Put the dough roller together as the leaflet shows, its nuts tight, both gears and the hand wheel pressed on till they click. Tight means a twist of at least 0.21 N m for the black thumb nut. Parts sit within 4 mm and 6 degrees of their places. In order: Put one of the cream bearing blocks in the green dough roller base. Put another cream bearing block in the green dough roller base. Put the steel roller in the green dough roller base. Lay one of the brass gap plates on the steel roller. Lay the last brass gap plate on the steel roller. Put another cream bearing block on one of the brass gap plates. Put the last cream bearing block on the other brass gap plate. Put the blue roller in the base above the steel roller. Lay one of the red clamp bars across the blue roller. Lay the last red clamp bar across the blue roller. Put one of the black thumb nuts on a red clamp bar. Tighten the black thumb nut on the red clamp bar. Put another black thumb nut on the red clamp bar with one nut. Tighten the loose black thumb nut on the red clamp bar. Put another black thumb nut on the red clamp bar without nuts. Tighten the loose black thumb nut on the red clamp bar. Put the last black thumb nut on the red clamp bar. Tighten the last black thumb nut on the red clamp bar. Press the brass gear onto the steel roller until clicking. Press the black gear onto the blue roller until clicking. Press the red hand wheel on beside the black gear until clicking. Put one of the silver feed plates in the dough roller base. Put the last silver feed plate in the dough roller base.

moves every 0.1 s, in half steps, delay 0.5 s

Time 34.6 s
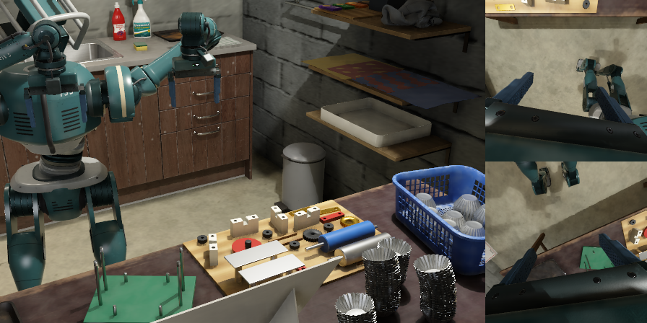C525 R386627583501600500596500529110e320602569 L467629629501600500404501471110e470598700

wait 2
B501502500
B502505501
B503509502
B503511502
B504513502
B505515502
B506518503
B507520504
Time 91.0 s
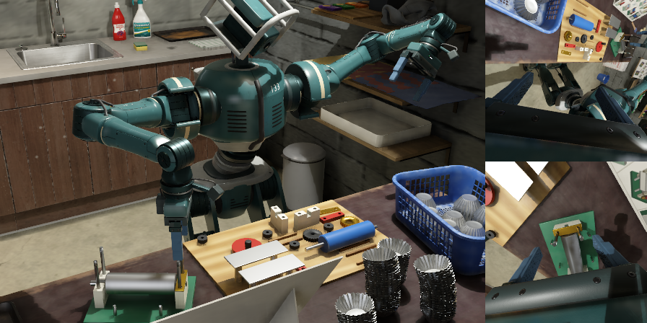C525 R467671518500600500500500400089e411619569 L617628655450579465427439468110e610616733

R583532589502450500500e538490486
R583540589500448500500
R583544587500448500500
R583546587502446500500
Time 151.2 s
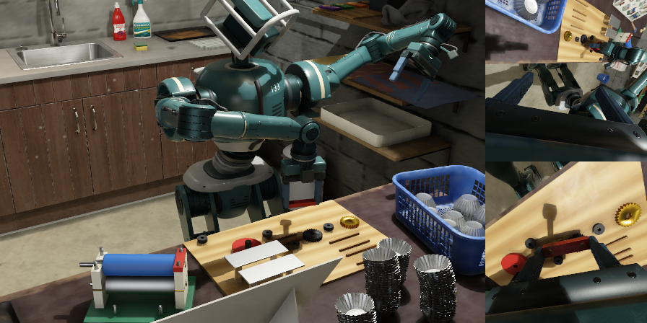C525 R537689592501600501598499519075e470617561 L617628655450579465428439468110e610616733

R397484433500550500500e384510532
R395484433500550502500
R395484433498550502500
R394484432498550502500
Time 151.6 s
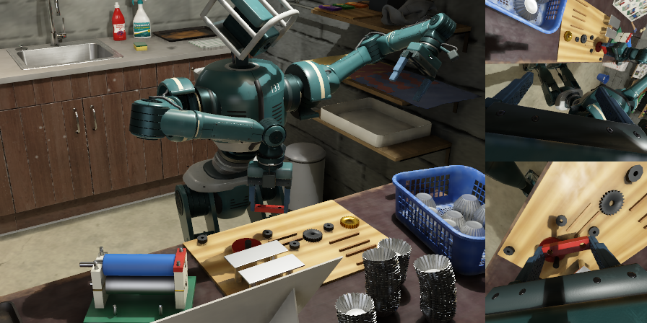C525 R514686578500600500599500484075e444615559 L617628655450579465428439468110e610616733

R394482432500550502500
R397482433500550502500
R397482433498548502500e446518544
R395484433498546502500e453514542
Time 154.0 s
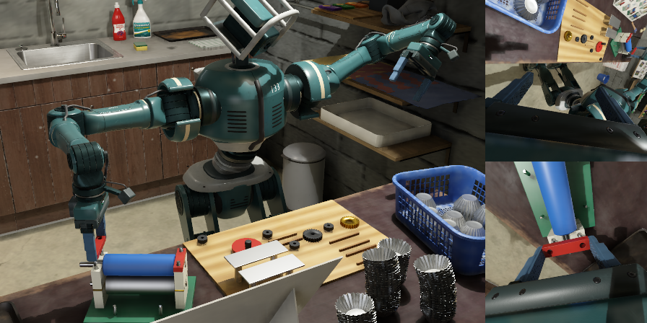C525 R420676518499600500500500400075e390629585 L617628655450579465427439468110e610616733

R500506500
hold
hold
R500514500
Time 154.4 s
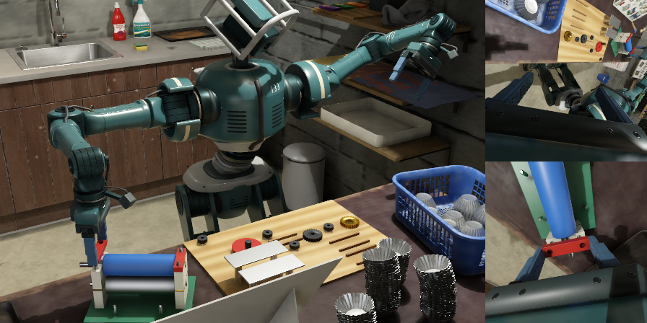C525 R421679517499600500499500400075e390629585 L617628655450579465427439468110e610616733

R498528500502500502500
R498524500
hold
hold
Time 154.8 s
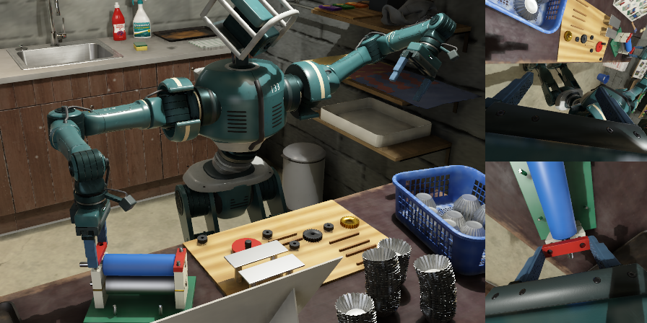C525 R420680517499600500499500400075e390630585 L617628655450579465427439468110e610616733

hold
R500502500500500500514
R500502500500500500510
hold
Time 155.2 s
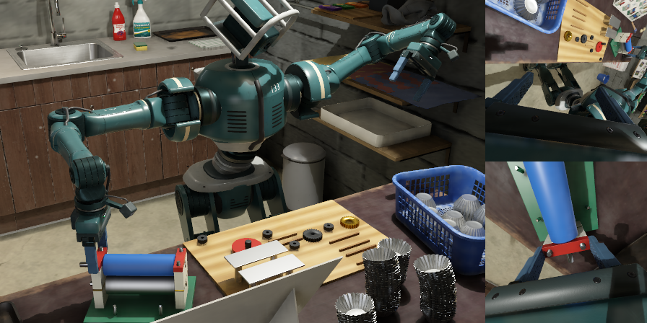C525 R420684517498600501499501400075e390630585 L617628655450579465427439468110e610616733

hold
R502484502
R505458503e502486500
R527440513500492500500e504478499
R563442530500482500500e507480494
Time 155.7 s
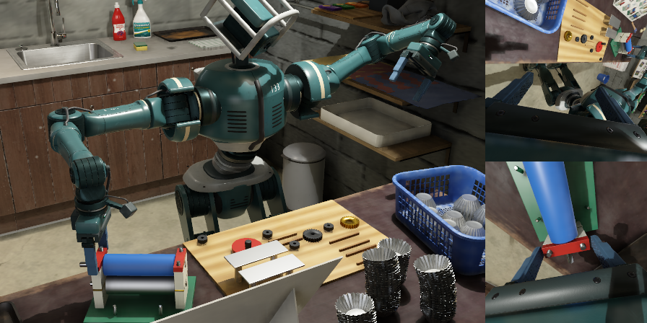C525 R420684517499600501499501400085e390630585 L617628655450579465427439468110e610616733

R590460543502468500500
R604484550502456500500
R611504553500448500500
R613516553500444498500
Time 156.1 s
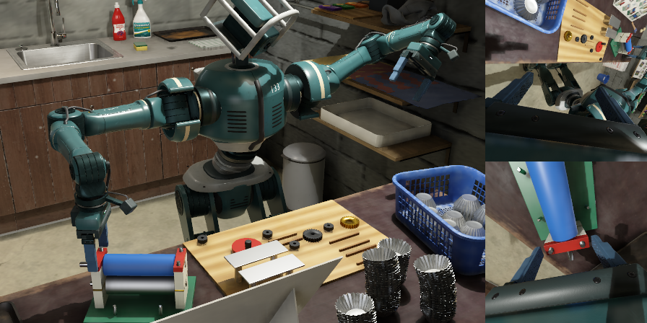C525 R421680518499600501499501400085e390629585 L617628655450579465427439467110e610616733

R613522553502440498500
R613526555502436498500e542478465
R613526553502434498500
R613526553502434498500
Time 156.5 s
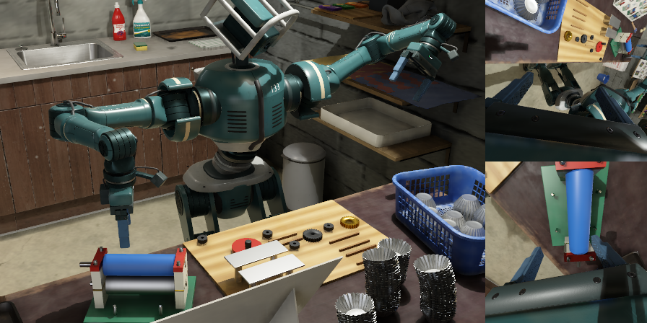C525 R438671526498600501522501402085e392626583 L617628655450579465427439467110e610616733

R613528553502432500500
R613526553500432498500e581482455
R613526553500434498500e587484458
R613526553500434498500e596492460
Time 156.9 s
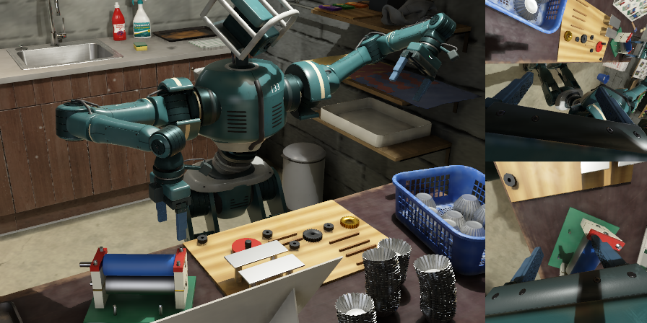C525 R462675538499600500562501421085e399622577 L617628655450579465427439467110e610616733

R615528552500436498500e605498465
R613528553500438498500e609502472
R611530553502442498500e610508480
R610532551502446498500
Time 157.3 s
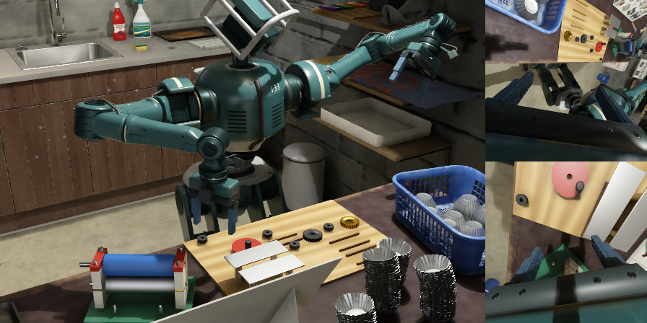C525 R489681550499600500594501466085e419618565 L617628655450579465427439467110e610616733

R599534547500454498500
R581536539500466498500
R554530524500480498500
R524514509
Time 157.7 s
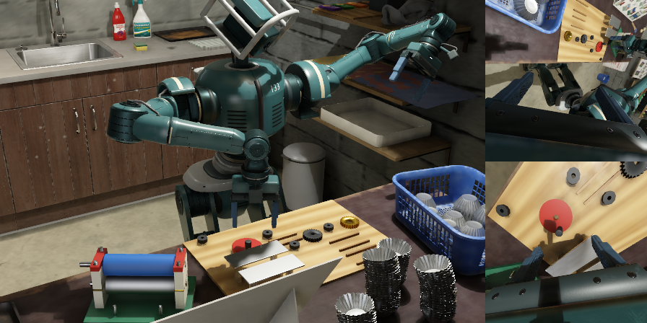C525 R513687562499600500599501513085e443618558 L617628655450579465427439467110e610616733

R506502501
R500500500
hold
R498500500500500500460
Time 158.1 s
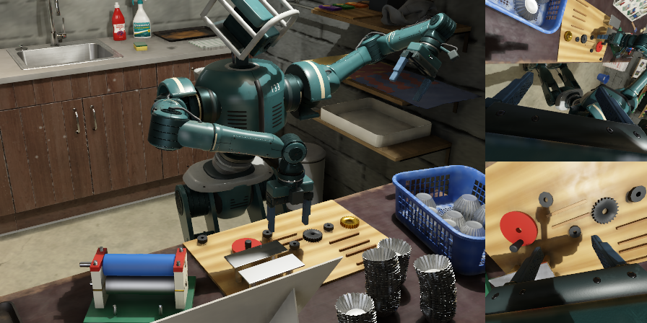C525 R531694571500600500591500541085e459622558 L617628655450579465427439467110e610616733

R498500500500500500460
R500500500500500500460
hold
hold
hold
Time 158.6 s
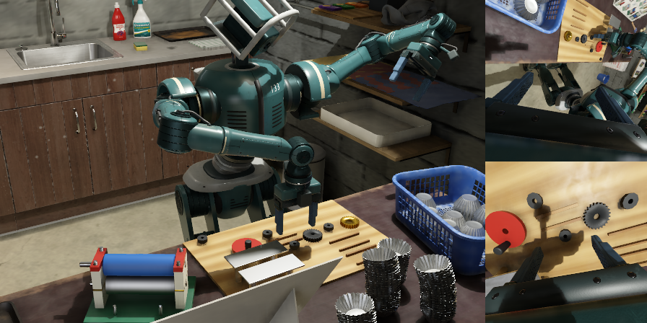C525 R534696572500600500590499544085e463623558 L617628655450579465427439468110e610616733

hold
hold
R500512500
R500534500
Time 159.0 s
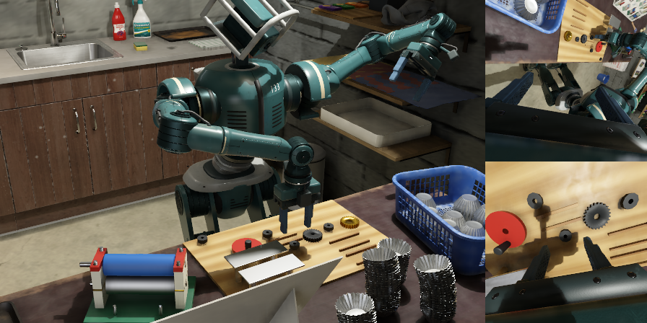C525 R534696572501600500590499544055e463623558 L617628655450579465427439468110e610616733

R500550500
R500550500
R500542498
R500530498e506506501
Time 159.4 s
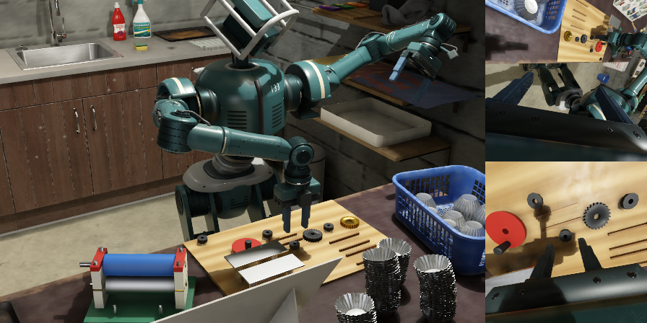C525 R534696572500600500590499544042e463623558 L617628655450579465427439468110e610616733

R500518500e506504501
hold
R500502500
hold
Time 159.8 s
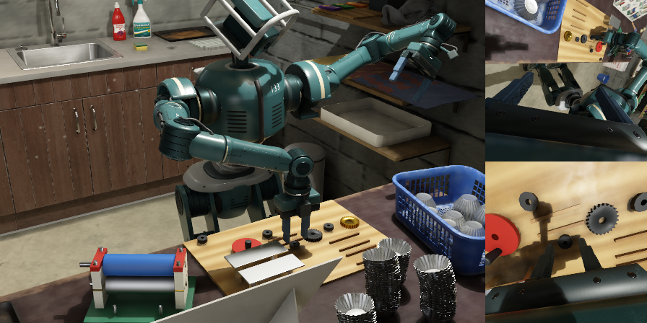C525 R534705572500600501590499544042e464628558 L617628655450579465427439468110e610616733

hold
R500500500500500500460
R500500500500500500460
R500500500500500500460
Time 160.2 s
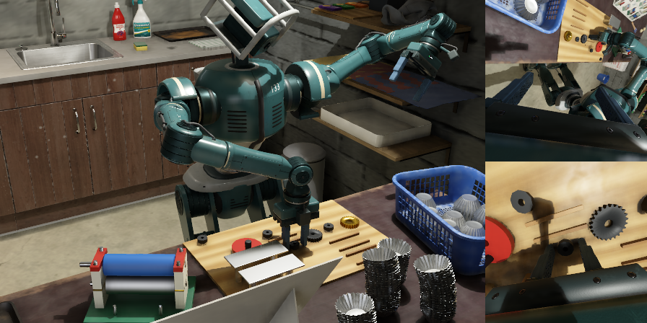C525 R534709572500600501590499544042e465629558 L617628655450579465428439468110e610616733

R500500500500500500467
hold
hold
R500492500
R500476500
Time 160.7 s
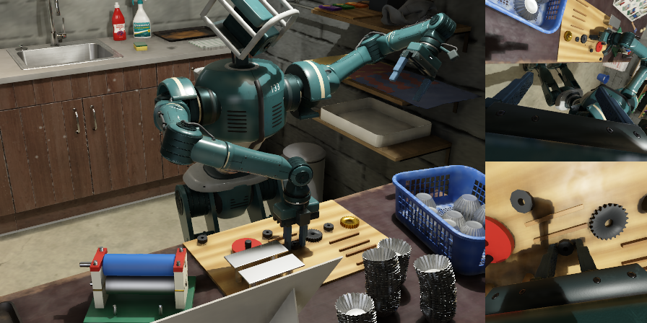C525 R534709572500600501590499544026e465629558 L617628655450579465427439468110e610616733

R500458500
R500444500
R500440500
R498446500
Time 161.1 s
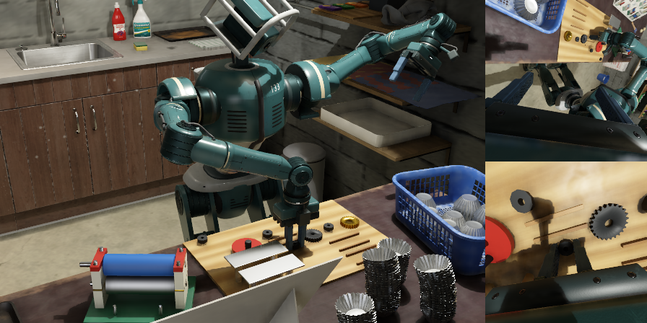C525 R534709572500600501590499544025e465629558 L617628655450579465427439468110e610616733

R500462502
R500484500
hold
R500500500
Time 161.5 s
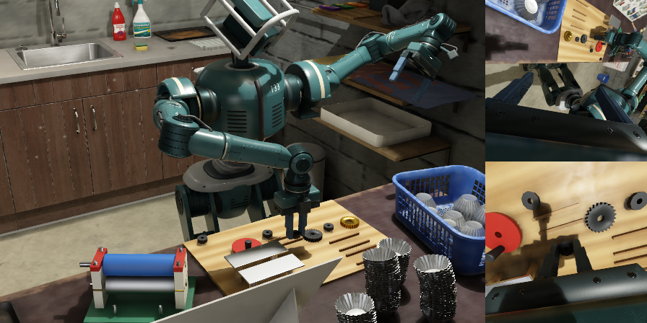C525 R534699572501600500590499544025e463625558 L617628655450579465427439468110e610616733

hold
R486496491
R464488473500498500500
R438480455500496500500e432486497
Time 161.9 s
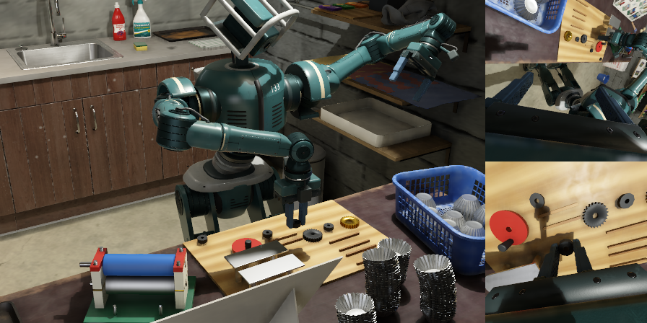C525 R534693572500600500590499544025e462621558 L617628655450579465427439468110e610616733

R420474445500496502500
R410470437500494502500
R407470435500492502500
R405470433500494500500
R408470437500494500500e415496521
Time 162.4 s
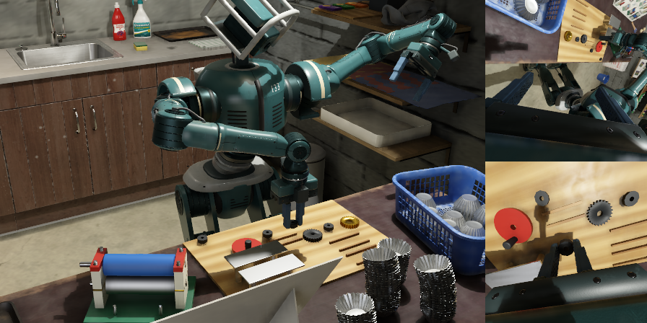C525 R529691568501600500589499545025e454620558 L617628655450579465428439468110e610616733

R407470435500492502500
R407470433500492502500
R407472435500494502500
R405472435498494502500
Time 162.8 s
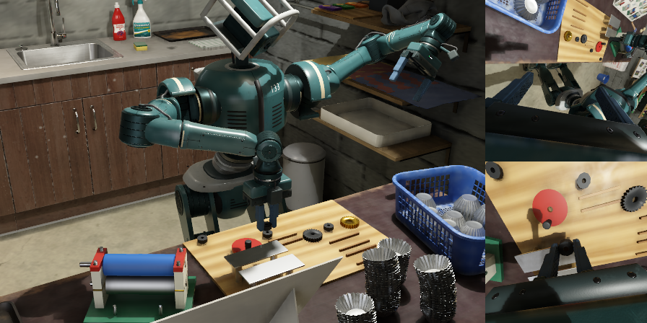C525 R512686556500600500587500549025e438619559 L617628655450579465428439468110e610616733

R410476437500494500500e454504524
R414480440500494500500e462502522
R429492449e473504516
R450508465
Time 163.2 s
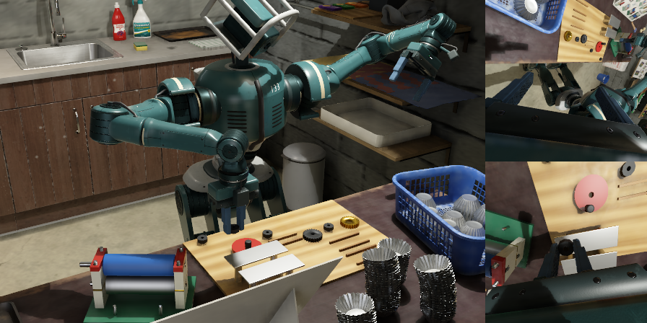C525 R490679541500600501584499554025e417620565 L617628655450579465428439468110e610616733

R471512479
R490508492
R498502498
hold
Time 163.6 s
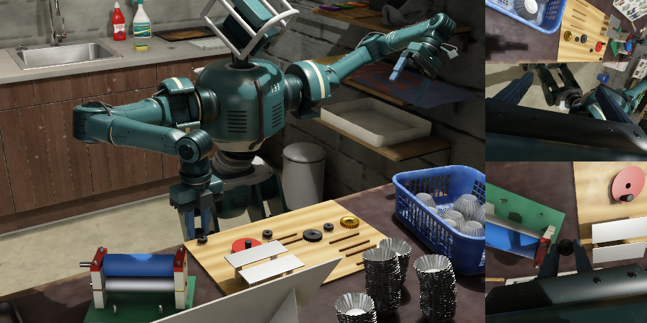C525 R473674529500600501582499557025e410621569 L617628655450579465428439468110e610616733

R500500500500498500500
hold
R502500500500500500500
R502502500
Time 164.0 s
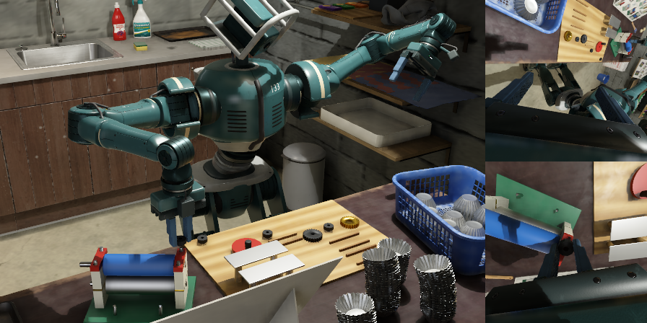C525 R465676524499600501582500557025e407622570 L617628655450579465427439468110e610616733

R502506500
R502510500
R502512500
R500512500
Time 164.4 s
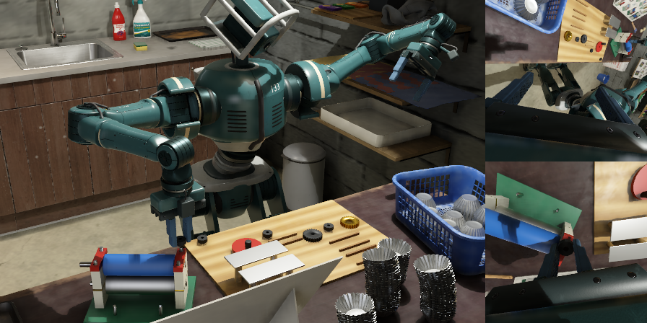C525 R465676524499600501582500558025e407622570 L617628655450579465427439468110e610616733

R500512500
R500510500500500498500
hold
hold
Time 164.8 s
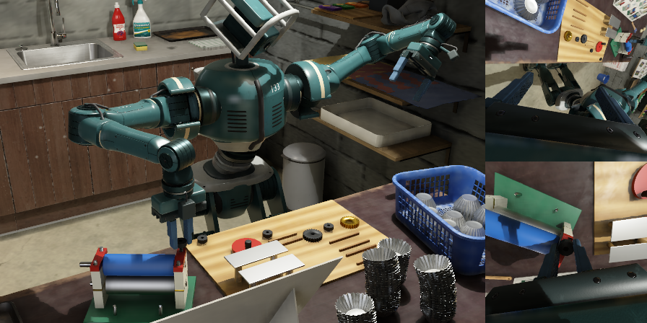C525 R466677524499600501582500558025e408623570 L617628655450579465427439468110e610616733

R500506500500546500500
R500506500500594500500
R500506500500614498500e498494502
R500506502500614498500
R500506502500616500500
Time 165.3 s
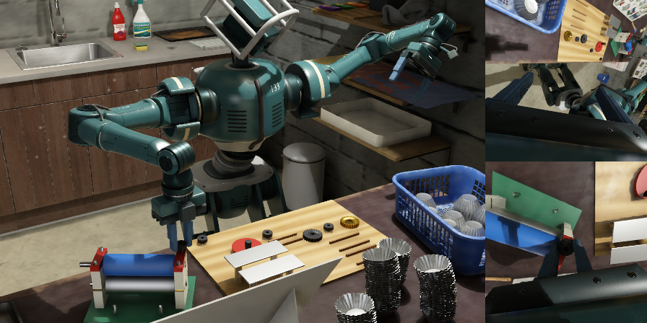C525 R466679524500600501582500558025e407623570 L617628656450579465427439468110e610616733

R500506502500616500500
R501506504500616498500
R501506504500616498500e496498503
R501506504502616498500
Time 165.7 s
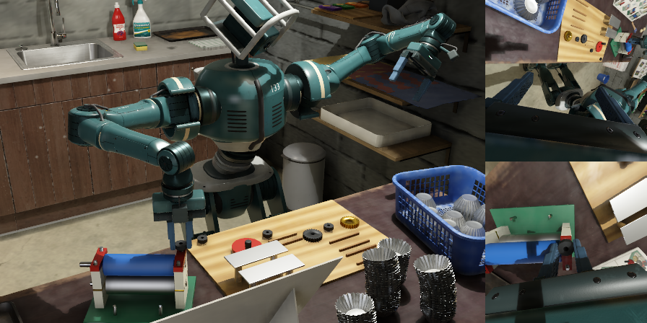C525 R465679524500600500600500497025e407623570 L617628656450579465427439468110e610616733

R501506504502614498500
R501506504502616500500e498494502
R503506504502616500500
R503506504500616500500
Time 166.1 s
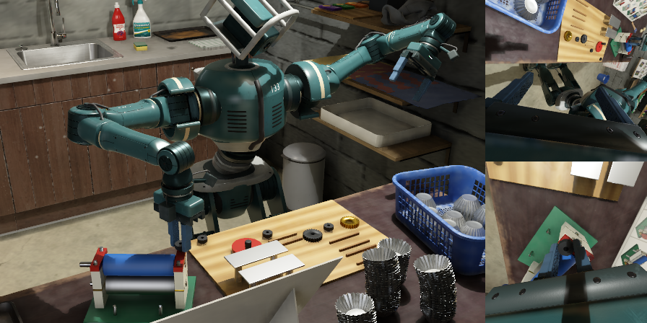C525 R465679524500600500572500430025e407623570 L617628655450579465427439468110e610616733

R503506504502616500500
R503506504502614498500e500494502
R503506504500614498500 Le498496500
R505506503502616500500
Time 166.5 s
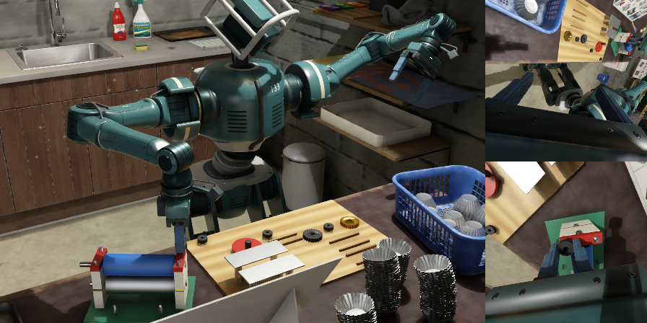C525 R465679524500600500496500400025e407622571 L617628655450579465427439468110e610616733

R505506503502616500500
R504506501502614498500
R504506501502614498500
R504506501502616498500
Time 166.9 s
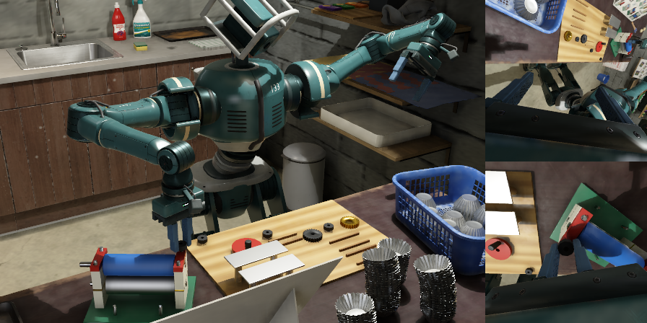C525 R465679524500600499422499437025e407621571 L617628655450579465427439468110e610616733

R504506501502616498500e504492499
R504506499500616498500
R504506499500614498500
R504506499500616498500
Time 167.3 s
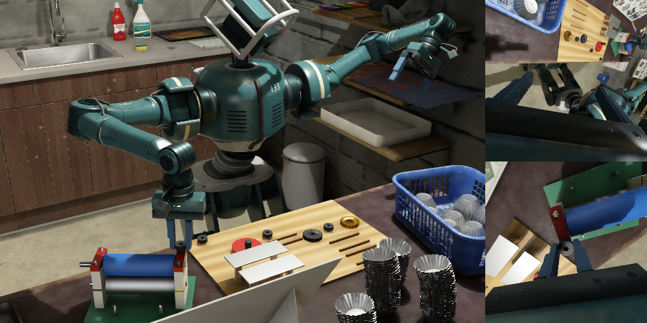C525 R466679524499600499401499516025e408620571 L617628655450579465427439468110e610616733

R502506500500608498500e500494502
R502506500500568498500
hold
hold
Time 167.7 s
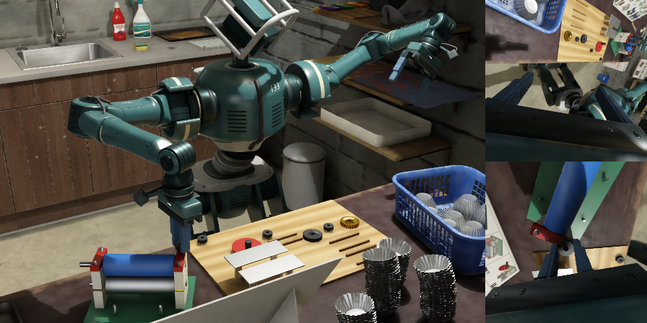C525 R466679524499600500447499585025e408618571 L617627656450579465427439468110e610615733

R502506500500502500500
hold
hold
R502506500500500498514
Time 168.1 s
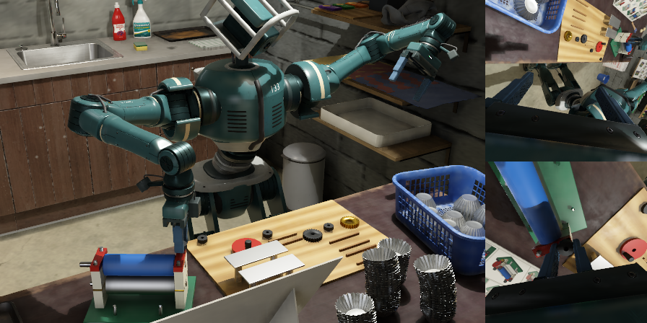C525 R466679524499600501515500599025e409617571 L617628656450579465427439468110e610616733

R502506500500500498509
R502504500500500500500
hold
R500498500500492500500
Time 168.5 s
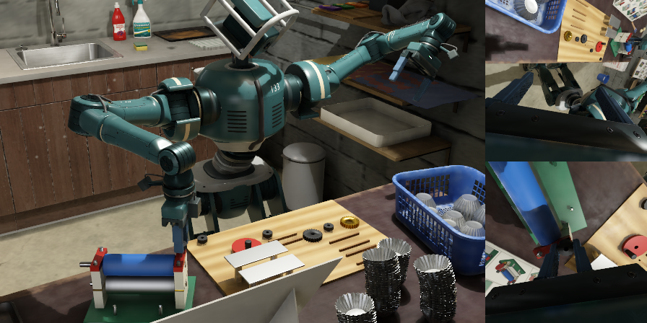C525 R466679524499600501517500599025e409617571 L617627656450579465427439468110e610616733

R500496500500454500500
R500494500500412500500
R500496500500390500500
R500498500500388500500e496500503
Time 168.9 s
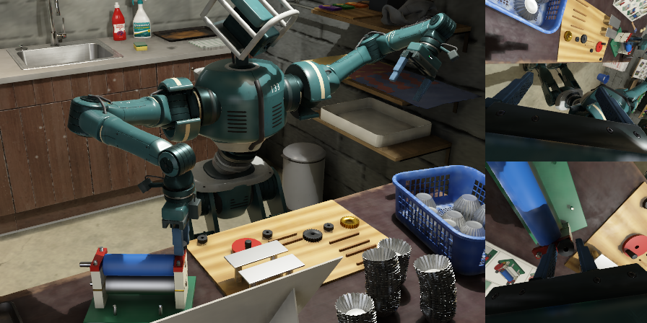C525 R466680524500600501517500599034e409617571 L617628655450579465427439467110e610616733

R498498502500386500500
R500496502500386500500
R498498500500386500500
R498500500500386498500e498502500
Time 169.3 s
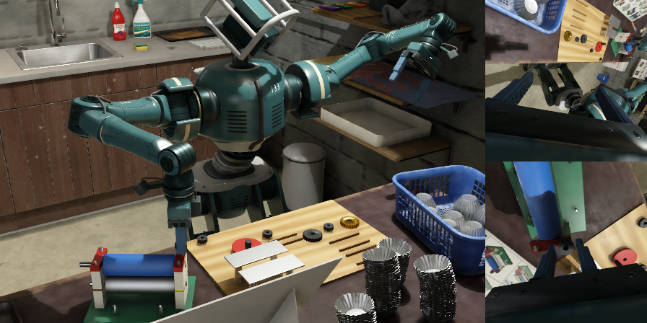C525 R466679524500600500473499596034e408619570 L617628655450579465427439468110e610616733

R500500500500386498500
R500498500500386500500
R500500500500386500500
R500500498500386500500
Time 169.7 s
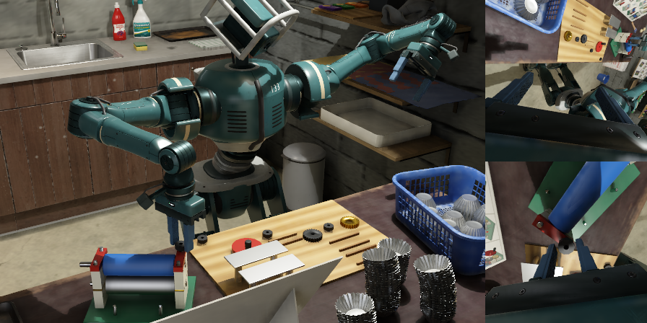C525 R466678524499600500415499553034e408619571 L617628655450579465427439468110e610616733

R500500500498386500500e500500500
R500500500498386500500
R500500500500386500500
R500502500500386500500
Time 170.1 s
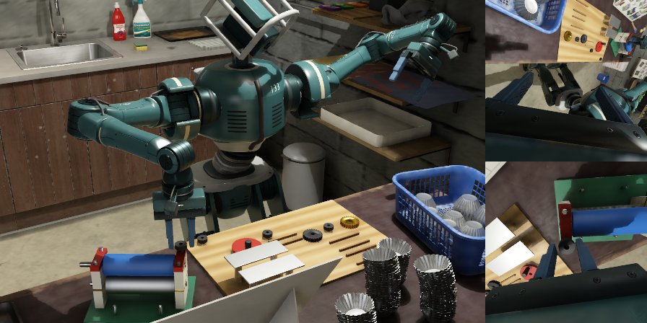C525 R466678524500600500407500462034e407621571 L617628655450579465428439468110e610616733

R500500500500386500500e500500500
R500500500500386500500
R500498500500388500500
R500502500500386500500
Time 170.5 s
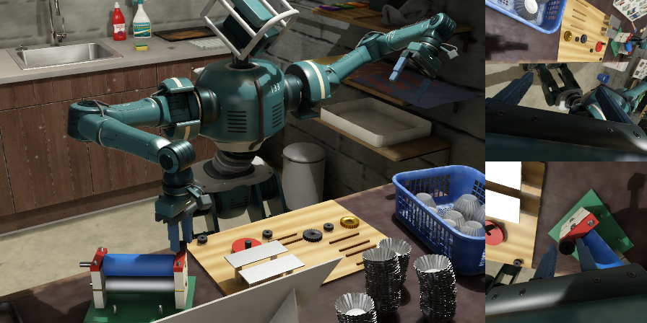C525 R466678524500600500457500409034e407621571 L617628655450579465427439468110e610616733

R500500500500386500500e500500500
R500500500500386500500
R500500500500386500500
R500502500500386500500
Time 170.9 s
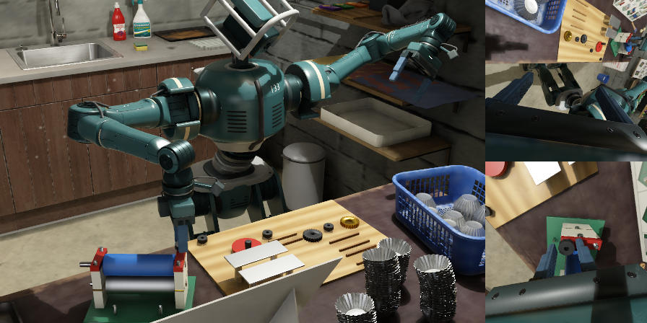C525 R466678524500600500540500408034e407622570 L617628655450579465427439468110e610616733

R500500500500386500500e500500500
R500500500498394500500
R500500500498432500500
hold
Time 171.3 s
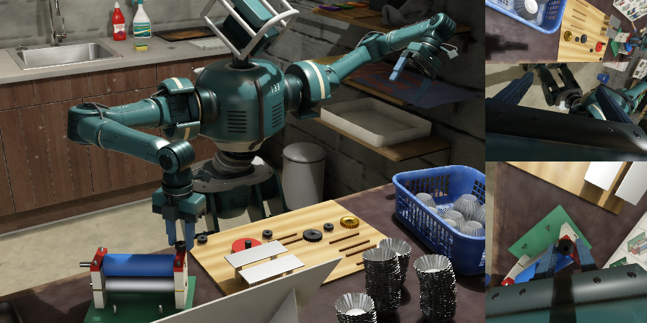C525 R466678524500600500595500468034e407623570 L617628655450579465427439468110e610616733

hold
hold
R500500500500500500466
hold
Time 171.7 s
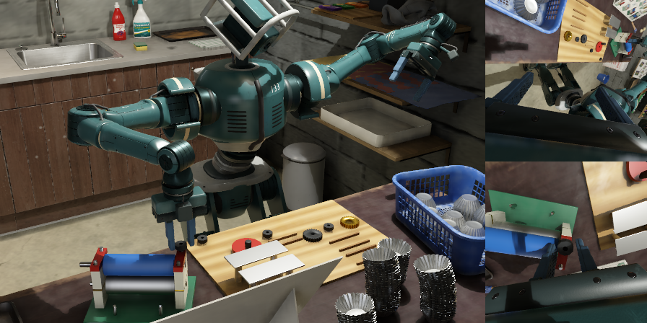C525 R466678524500600500584500554034e407624570 L617628655450579465428439468110e610616733

hold
hold
R502500502502524500500
R502500502502570500500
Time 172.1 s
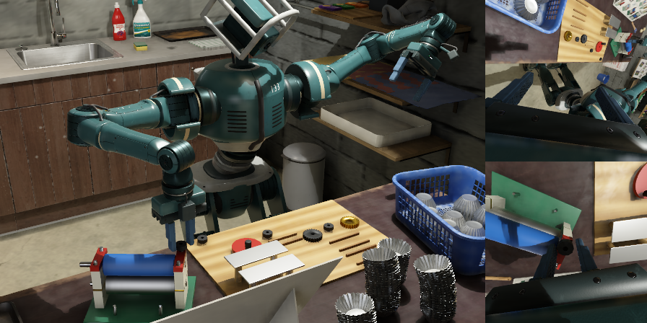C525 R466678524500600500582500558030e407624570 L617628655450579465427439468110e610616733

R502500502500604500500
R502500502500614500500e500490502
R502500502502614500500
R502500502500614500500
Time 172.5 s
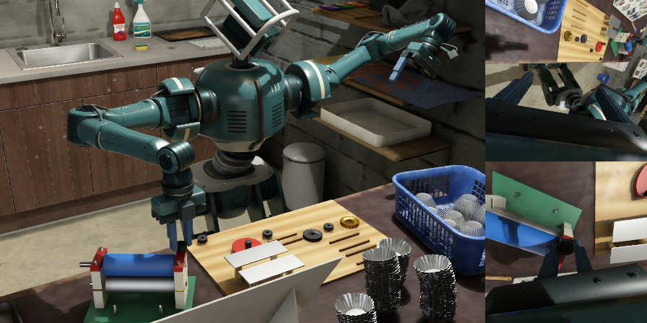C525 R465678524500600500585500552025e407624570 L617628655450579465427439468110e610616733

R502500502500616500500
R502500502500616498500
R502500502500616498500e500490502
R502500502500616498500
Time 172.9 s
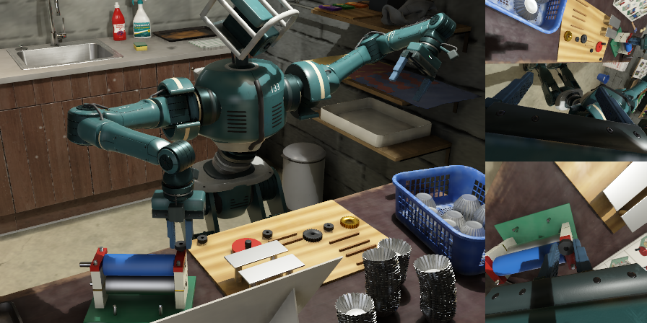C525 R466678524499600500599500487025e407623570 L617627655450579465427439467110e610616733

R502500502500616498500
R500500502500616498500
R500500502500616498500
R500500502500614500500e498494502
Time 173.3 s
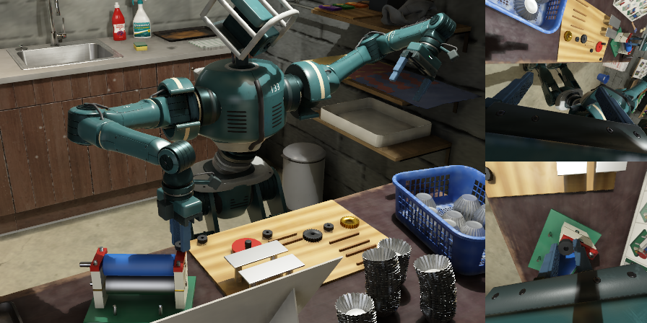C525 R466678524499600500547500412025e407622570 L617628655450579465427439467110e610616733

R500500502500614500500
R502500502500616500500
R502500502502616500500
R502500502500614498500e500492502
